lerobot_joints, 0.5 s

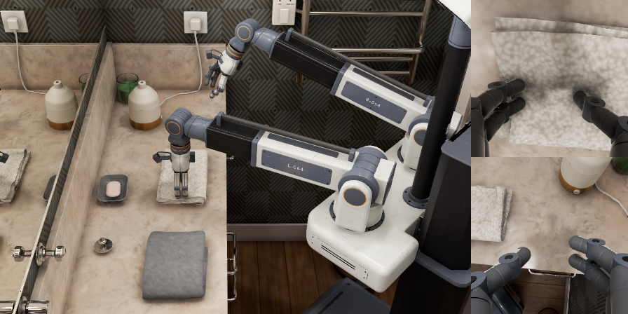R joints -17 103 197 12 -78 51, 710 80 192, 35 31 -88, 80 -58 11, 42, tips 0 -30 145, 12 29 147, -12 29 147. L joints 20 91 123 -1 -91 116, 559 357 26, -1 1 -100, 71 -70 -1, 53, tips 0 35 145, 12 -35 146, -12 -35 146. Torso joints 615. Camera -540 1280 1308, 53 -56 -63, -72 -70 1
{"right_j1.pos": -16.7, "right_j2.pos": 103.5, "right_j3.pos": 197.4, "right_j4.pos": 11.9, "right_j5.pos": -78.2, "right_j6.pos": 51.5, "right_grip.pos": 33, "right_thumb_x.pos": 0.0, "right_thumb_y.pos": -29.8, "right_thumb_z.pos": 145.4, "right_index_x.pos": 11.5, "right_index_y.pos": 29.4, "right_index_z.pos": 146.7, "right_middle_x.pos": -11.5, "right_middle_y.pos": 29.3, "right_middle_z.pos": 146.5, "left_j1.pos": 19.9, "left_j2.pos": 90.6, "left_j3.pos": 122.7, "left_j4.pos": -0.8, "left_j5.pos": -90.8, "left_j6.pos": 115.5, "left_grip.pos": 42, "left_thumb_x.pos": 0.0, "left_thumb_y.pos": 35.2, "left_thumb_z.pos": 145.2, "left_index_x.pos": 11.5, "left_index_y.pos": -34.8, "left_index_z.pos": 146.1, "left_middle_x.pos": -11.5, "left_middle_y.pos": -34.8, "left_middle_z.pos": 146.2, "t1.pos": 615.4}

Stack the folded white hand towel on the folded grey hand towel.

{"right_j1.pos": -16.7, "right_j2.pos": 103.5, "right_j3.pos": 198.0, "right_j4.pos": 11.9, "right_j5.pos": -78.2, "right_j6.pos": 51.5, "right_grip.pos": 33, "right_thumb_x.pos": 0.0, "right_thumb_y.pos": -30.4, "right_thumb_z.pos": 145.4, "right_index_x.pos": 11.5, "right_index_y.pos": 29.3, "right_index_z.pos": 146.8, "right_middle_x.pos": -11.5, "right_middle_y.pos": 29.8, "right_middle_z.pos": 146.2, "left_j1.pos": 19.5, "left_j2.pos": 90.3, "left_j3.pos": 125.3, "left_j4.pos": -0.7, "left_j5.pos": -90.5, "left_j6.pos": 115.9, "left_grip.pos": 32, "left_thumb_x.pos": 0.0, "left_thumb_y.pos": 28.0, "left_thumb_z.pos": 145.6, "left_index_x.pos": 11.5, "left_index_y.pos": -27.9, "left_index_z.pos": 146.8, "left_middle_x.pos": -11.5, "left_middle_y.pos": -27.8, "left_middle_z.pos": 146.6, "t1.pos": 614.9}
